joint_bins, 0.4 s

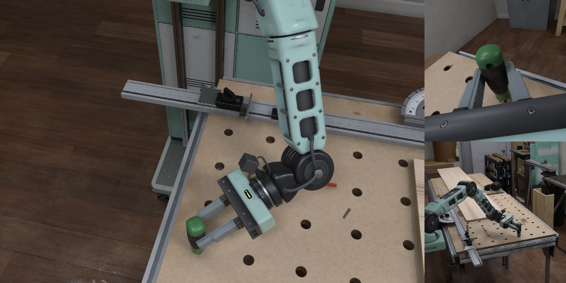R joints -39 71 -5 73 -80 72 -36, 844 73 68, 62 -73 -28, -77 -64 -2, 32. Torso joints 779. Camera 1151 166 736, -60 -14 -79, -22 97 0

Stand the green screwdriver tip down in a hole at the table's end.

128 131 128 126 128 128 129 0 128
